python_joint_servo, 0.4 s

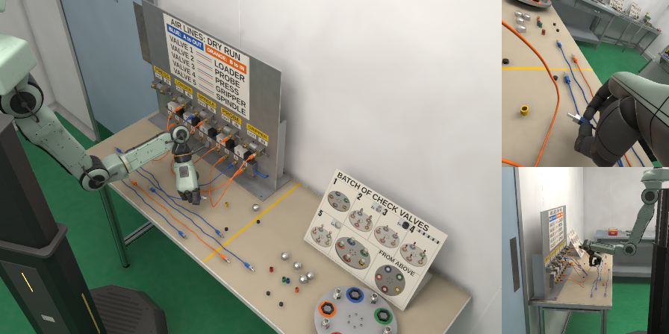R joints 41 12 85 -37 -109 118, 330 -394 52, 5 -16 -99, -96 -27 0, 0, tips 22 43 128, 24 68 131, 8 53 76, -13 51 67. Torso joints 792. Base. Camera -844 -903 1464, 69 18 -70, 25 -97 0
arm.servo_j([0.712, 0.213, 1.490, -0.654, -1.896, 2.058])
arm.gripper.move(0.000)
arm.move_thumb(0.022, 0.043, 0.128)
arm.move_index(0.024, 0.068, 0.131)
arm.move_middle(0.008, 0.053, 0.076)
arm.move_ring(-0.013, 0.051, 0.067)
torso.move(0.792)
base.move(0.000, 0.000, 0.000)

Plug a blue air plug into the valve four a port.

arm.servo_j([0.616, 0.189, 1.686, -0.721, -1.924, 1.805])
arm.move_thumb(0.026, 0.060, 0.119)
arm.move_index(0.027, 0.053, 0.121)
